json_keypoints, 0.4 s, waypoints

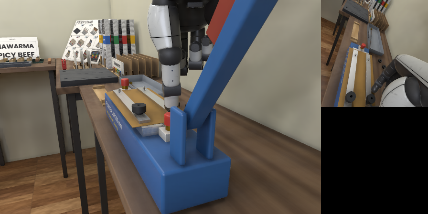R 572 -167 104, 0 0 -100, 42 91 0, 18, tips 21 39 176, 21 94 178, 9 62 105, -14 57 94, -30 55 85. Base. Camera 411 -507 205, 37 88 -31, 92 -39 0
{"arm": {"points": [572.0, -166.3, 223.7, 564.2, -183.6, 103.7, 580.0, -149.6, 103.6], "thumb": [20.8, 39.1, 176.4], "index": [21.4, 94.3, 178.1], "middle": [9.1, 61.5, 105.2], "ring": [-13.9, 56.7, 93.9], "little": [-30.3, 55.4, 84.5]}, "base": [0.0, 0.0, 0.000]}

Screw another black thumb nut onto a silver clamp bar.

{"arm": {"points": [572.5, -165.8, 223.6, 566.3, -177.8, 103.7, 577.6, -154.1, 103.6], "thumb": [20.9, 46.0, 176.4], "index": [21.6, 84.4, 178.3], "middle": [9.0, 61.7, 105.6], "little": [-29.6, 55.5, 83.9]}, "base": [-0.1, 0.0, 0.000]}
